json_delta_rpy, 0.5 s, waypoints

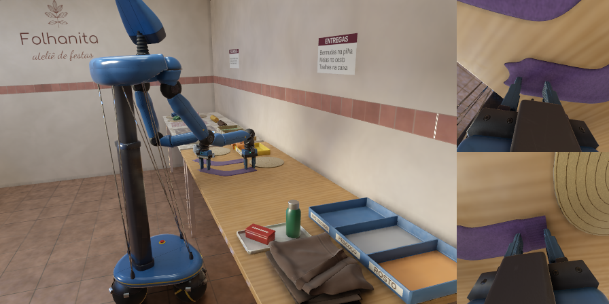R 599 -232 23, 0 0 -100, 97 -25 0, 45. L 364 -47 23, 0 0 -100, 35 -94 0, 45. Base. Camera -695 -1829 720, 55 79 -28, 81 -58 -4

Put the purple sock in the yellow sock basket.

{"right": {"position": {"x": -1.0, "y": 0.8, "z": -12.0}, "rotation": {"roll": 0.0, "pitch": 0.0, "yaw": -0.1}}, "left": {"position": {"x": 0.3, "y": 0.3, "z": -12.0}, "rotation": {"roll": -0.1, "pitch": -0.1, "yaw": 0.0}}, "base": {"forward": 0.0, "left": 0.1, "turn_left": 0.0}}
